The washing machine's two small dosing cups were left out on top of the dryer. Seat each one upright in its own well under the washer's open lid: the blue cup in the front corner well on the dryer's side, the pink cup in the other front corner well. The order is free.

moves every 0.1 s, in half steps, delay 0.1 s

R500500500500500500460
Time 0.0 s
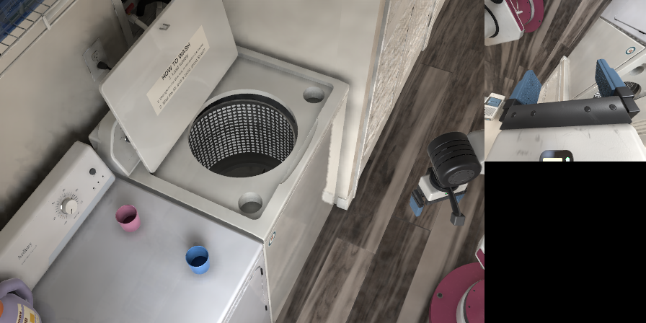C556 R600804413500600500404500473094e756750431

R488502499500500500460
R469506499500500500460
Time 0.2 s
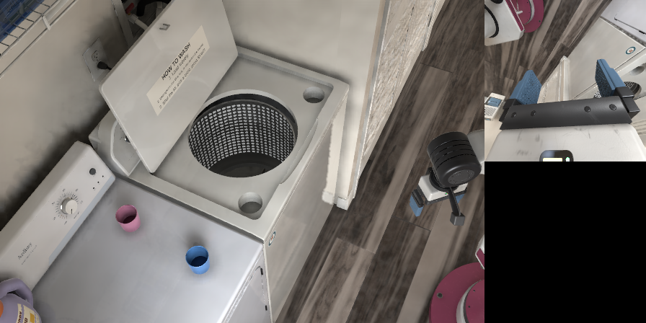C556 R599804413500600500404500473094e755750431

R445512500
R426516498
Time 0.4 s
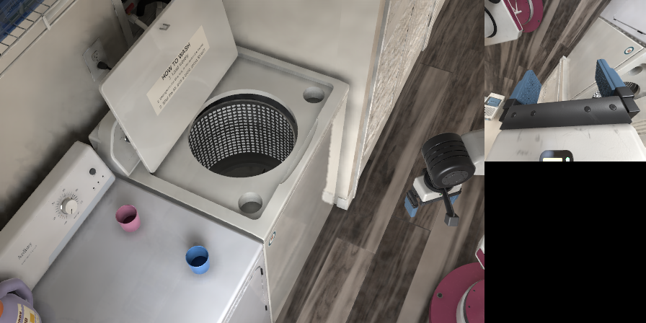C556 R594805413500600500404500473081e749749430

R412520496500500500460e413502488
R401522496500500500460e404514488
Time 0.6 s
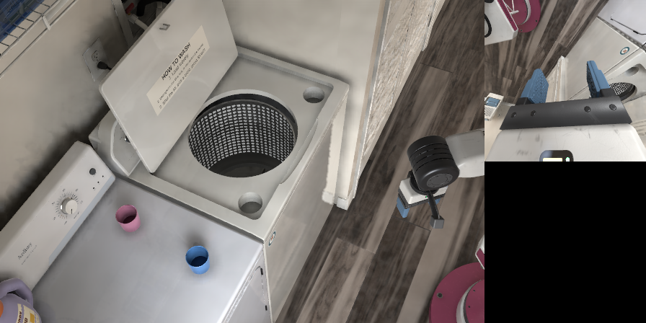C556 R584807413500600500404500473054e739748429

R395524499501500502460e399512488
R394526500501500502460e396506490
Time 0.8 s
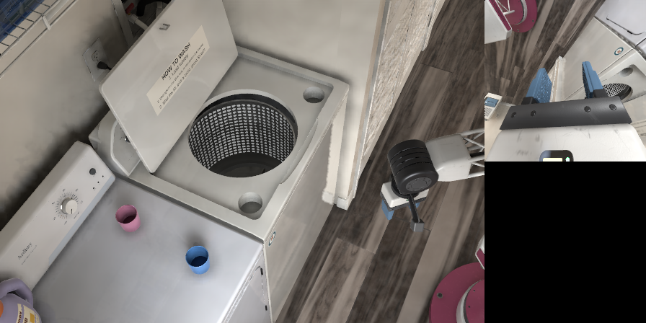C556 R576809412501600500404501473047e734749429

R394526500498500501468e396506490
R394526501e396508490
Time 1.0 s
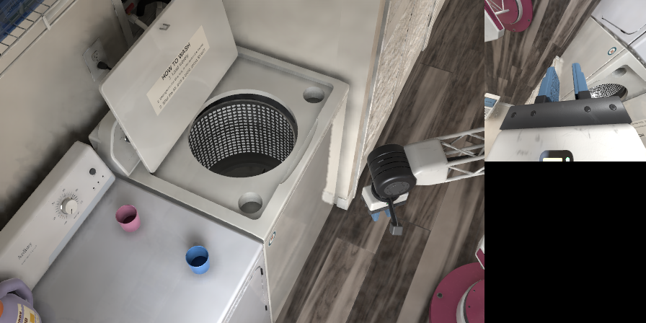C556 R562812412501600500404500473011e717750427

R394526501501500502500e396510492
R394526501e396514492
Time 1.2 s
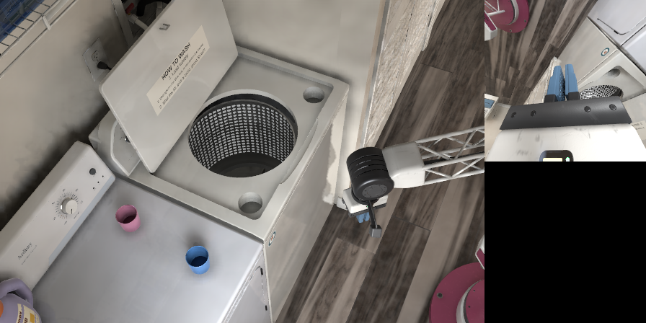C556 R550815413500600500404500473005e705751426

R396524501e397516493
R398522500e401518492
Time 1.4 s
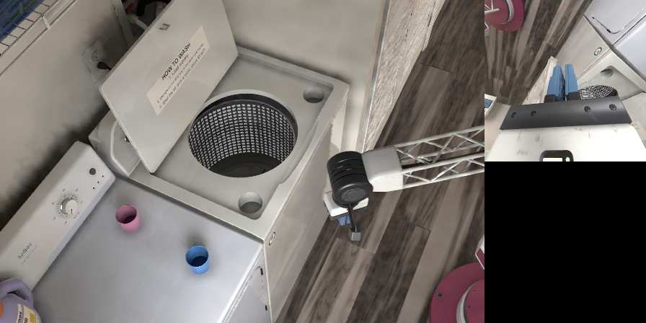C556 R539818413501600500404500473005e694753425

R401520496e404520493
R402520494e405524492
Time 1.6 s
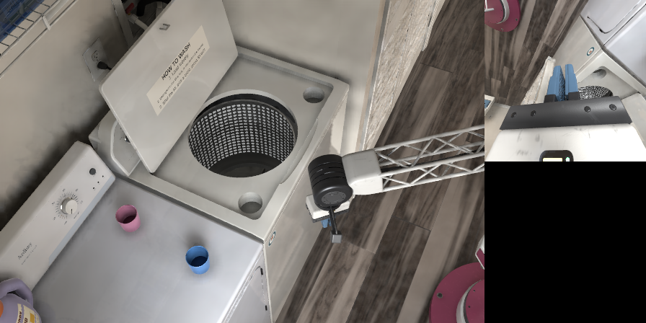C556 R528820413500600500404500473005e683755425

R404518493e405526492
R404520495e406528494
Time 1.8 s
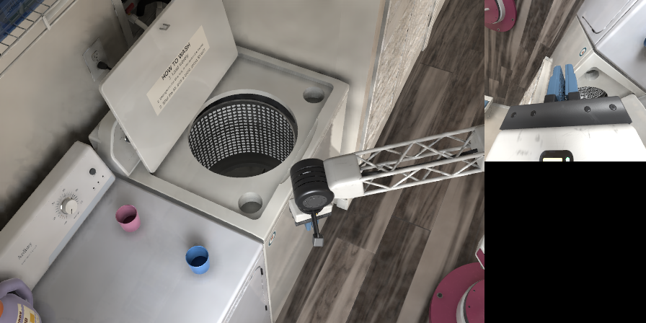C556 R518822412500600500404500473005e673758424

R403520497e406530494
R406520498e409532495
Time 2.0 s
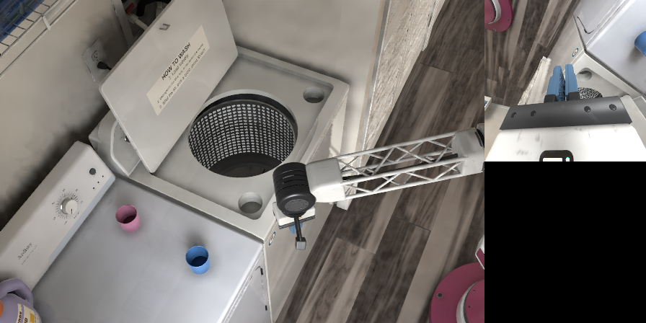C556 R507824412500600500404500473005e663761423

R408520497e411534494
R409520495e413536495
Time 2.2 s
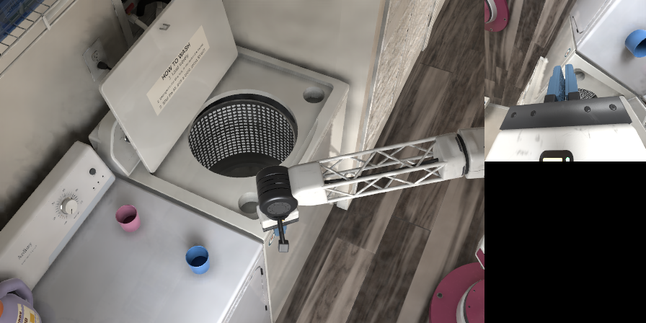C556 R498826411500600500404500473005e653765423

R412520496e415538494
R414518496e418540495
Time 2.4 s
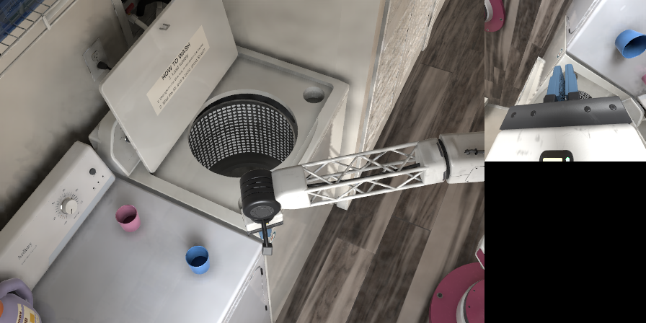C556 R488828411500600500404500473005e644769422

R414518496e418544495
R416520496
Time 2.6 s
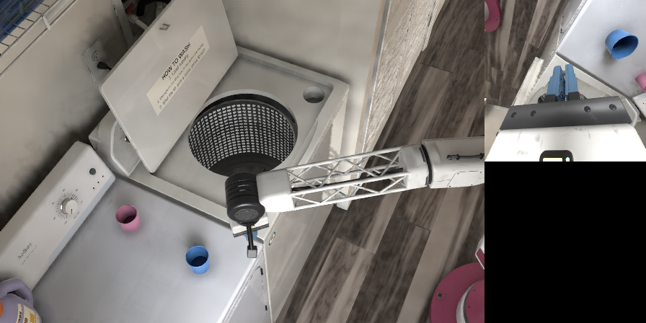C556 R479830410500600500404500473005e635773421

R419524497
R421528498
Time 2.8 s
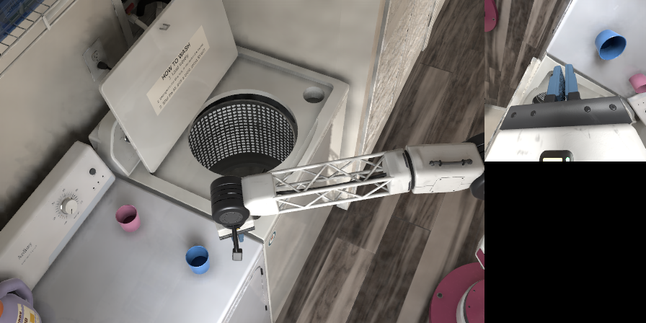C556 R470832410500600500404500473005e626778421

R422532499
R424538498
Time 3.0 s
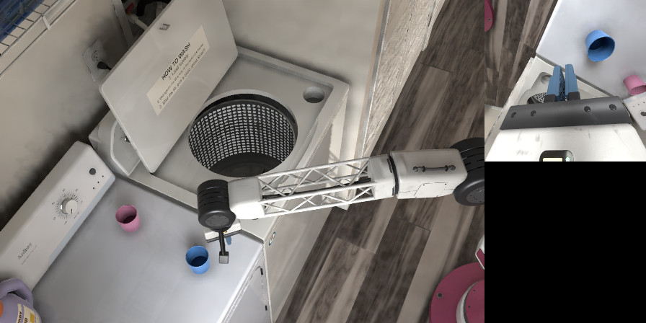C556 R461836410500600500404500473005e617784420

R428546497e429566496
R432554497
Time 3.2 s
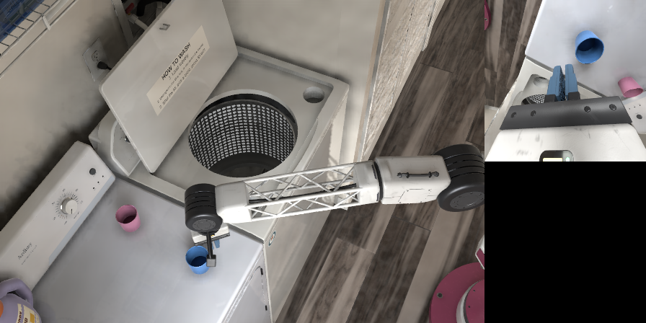C556 R453840410500600500404500473005e609790420

R439558498
R452556501
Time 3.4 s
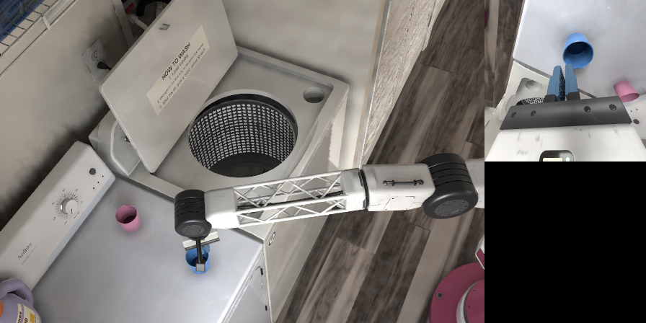C556 R447847409500600500404500473005e603797420

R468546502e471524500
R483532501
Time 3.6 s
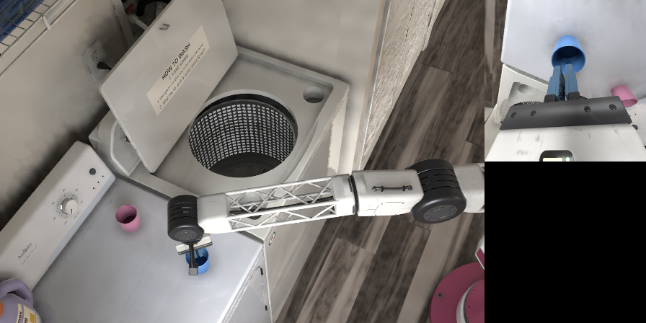C556 R443852410500600500404500473005e599801420

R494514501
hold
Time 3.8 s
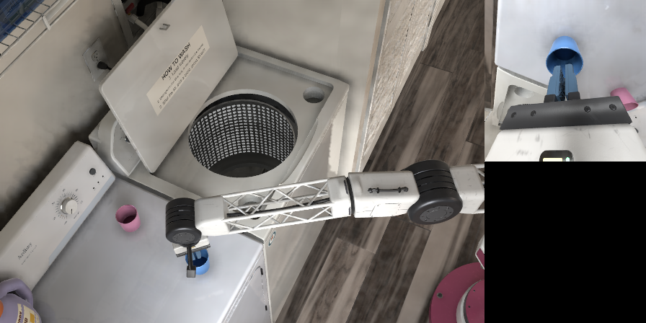C556 R442854410500600500404500473005e598801420

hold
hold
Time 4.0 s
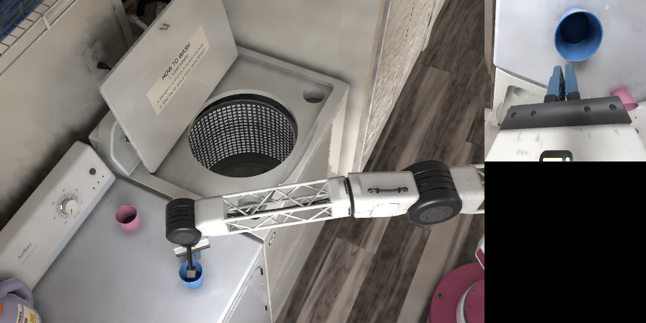C556 R442854410500600500404500473005e598801420

hold
R496500482
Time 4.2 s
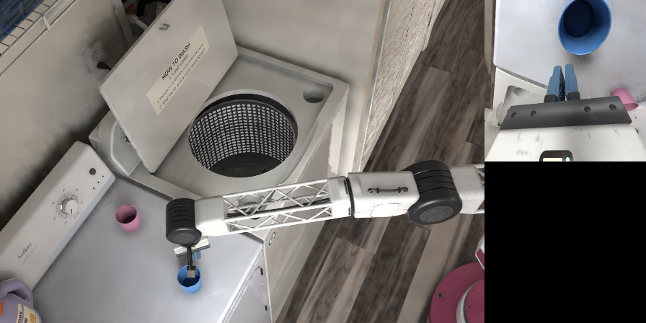C556 R442854410500600500404500473005e598801420

R489500463
R484500448
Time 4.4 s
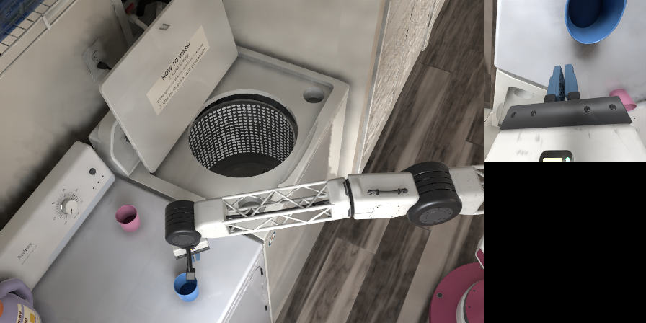C556 R441854406500600500404500473005e597802418

R482498444
R486500451
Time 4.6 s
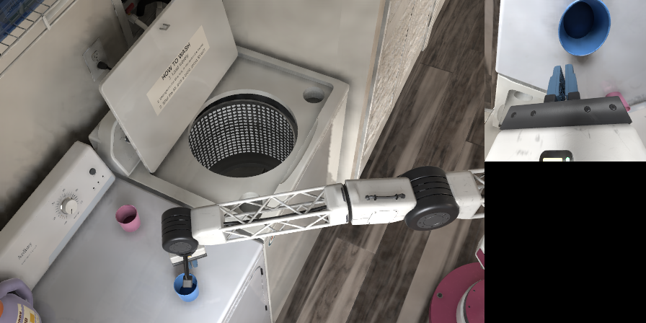C556 R439854400500600500404500473005e595804415

R491502471e489502485
R494502487e495496494
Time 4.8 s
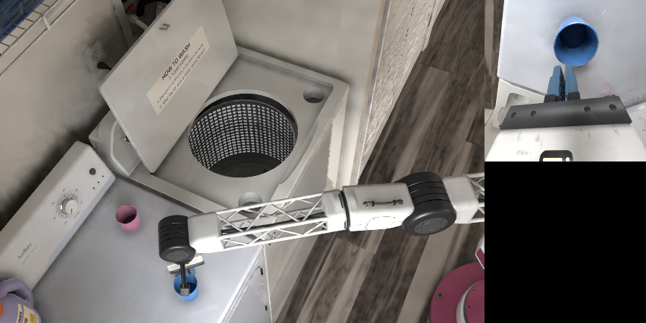C556 R438854397500600500404500473005e594805413

hold
hold
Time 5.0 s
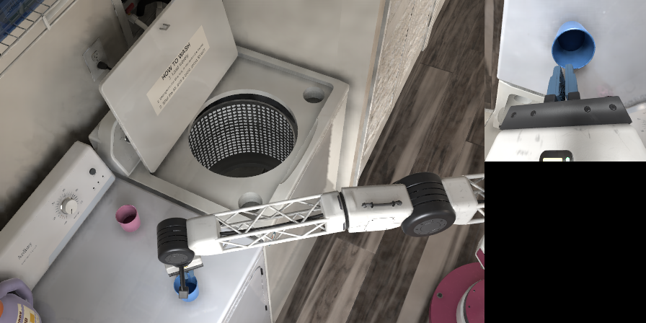C556 R438854396500600500404500473005e593804413

R500498500
R499498498
R498502490
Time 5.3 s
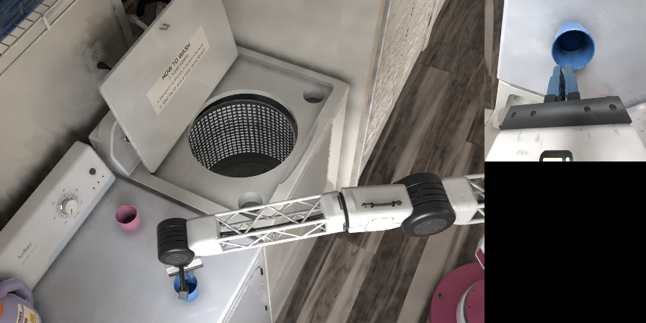C556 R438854396500600500404500473005e593804413

R495504480
R492508475
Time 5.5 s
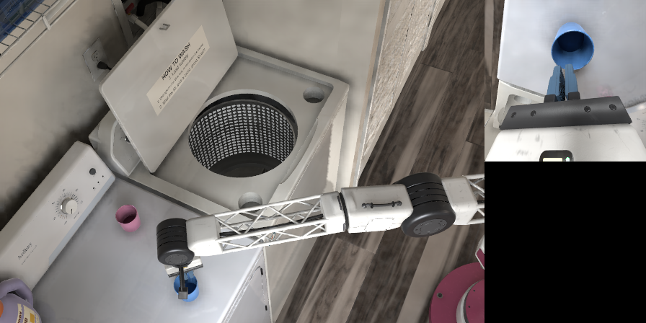C556 R437854394500600500404500473005e593805412

R491512476
R494522483
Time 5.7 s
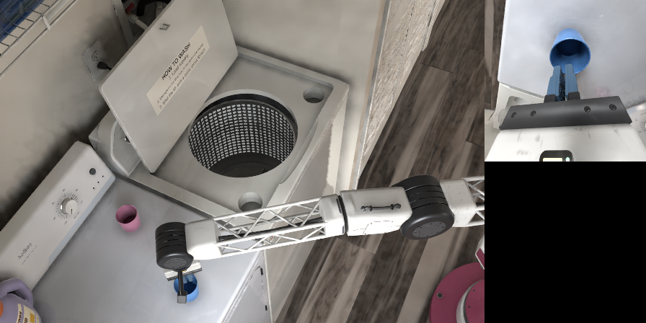C556 R436855392500600500404500473005e591807411

R496522491
R498522496
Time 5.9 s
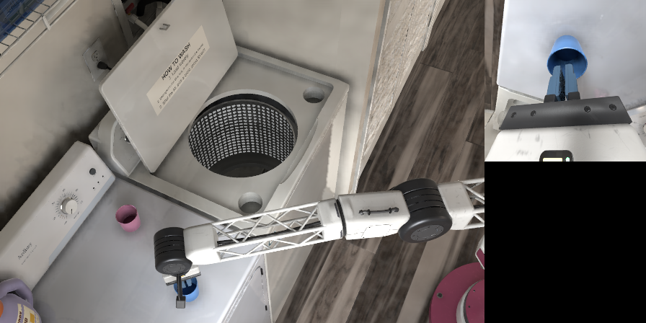C556 R436857390500600500404500473005e591808410

R500522500
R501514502
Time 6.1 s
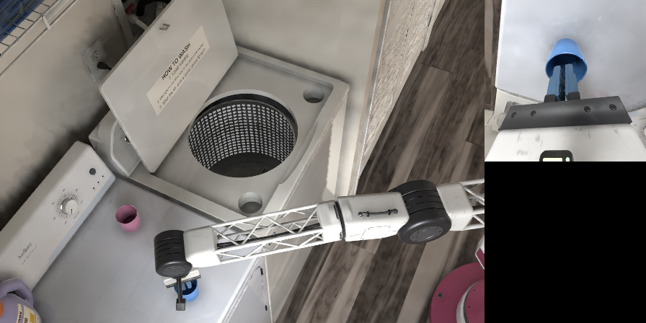C556 R436860390500600500404500473005e591808410

R500508500500500500529
R500506500
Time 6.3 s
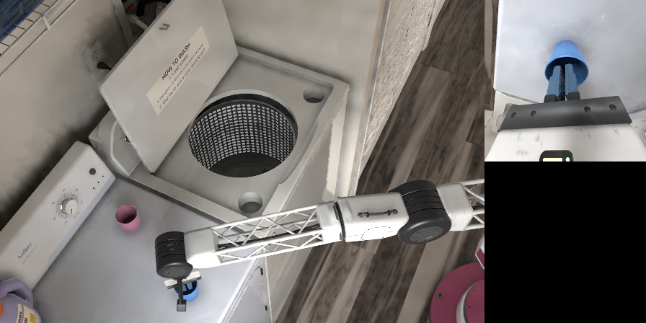C556 R436861390500600500404500473005e591809410

hold
hold
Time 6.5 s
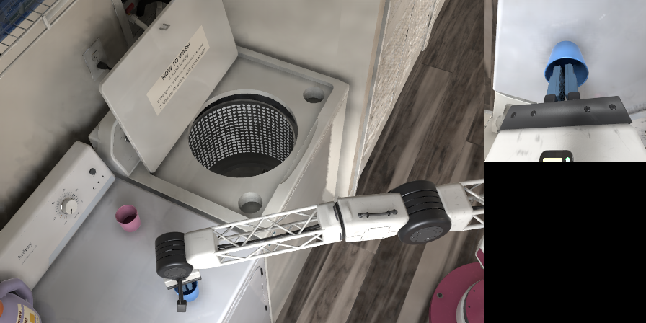C556 R436861390500600500404500473005e591809410

R500500500
hold
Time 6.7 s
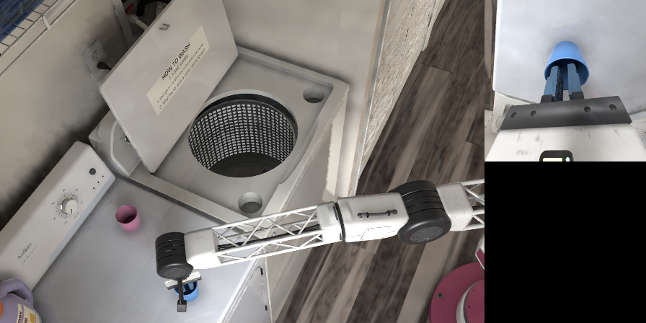C556 R436861390500600500404500473026e591809410

hold
hold
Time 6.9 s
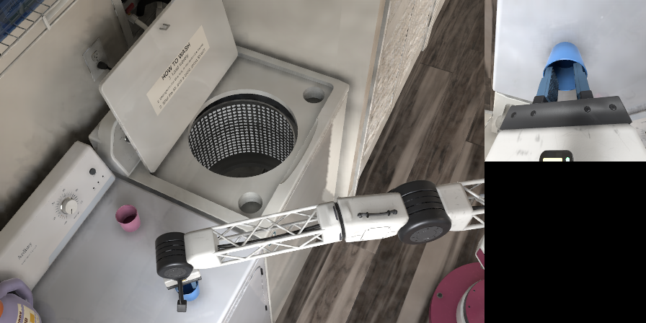C556 R436861390500600500404500473029e591809410

hold
R501484502
R502466504
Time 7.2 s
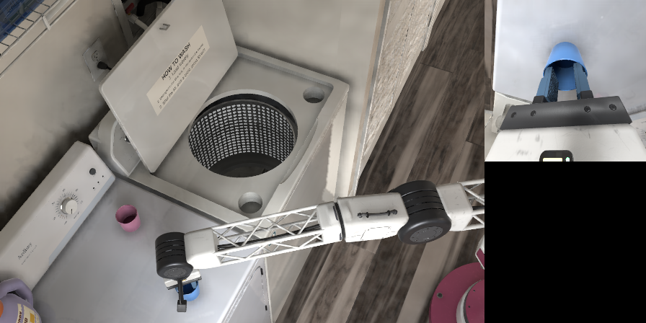C556 R436861390500600500404500473029e591808410

R510446515
R521440530
